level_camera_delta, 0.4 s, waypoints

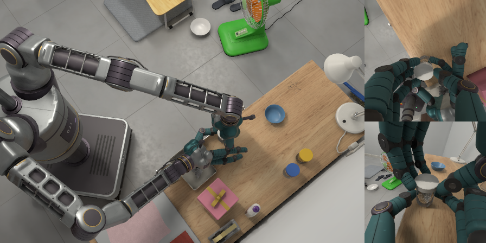R 175 1750 493, 73 32 60, 67 -16 -73, 50, tips 0 -41 231, 37 134 229, 0 38 234, -37 125 232. L 179 1690 495, 0 100 0, 19 0 -98, 58, tips 0 39 231, 37 -27 232, 0 -47 236, -37 -26 232. Camera 1796, -1 95 31, 100 2 0

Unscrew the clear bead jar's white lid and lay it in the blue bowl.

R501500500500500500485t500523493i500509494m500466489r500500500 L501498501500444500485t500481494i500504499m500525495r500503499
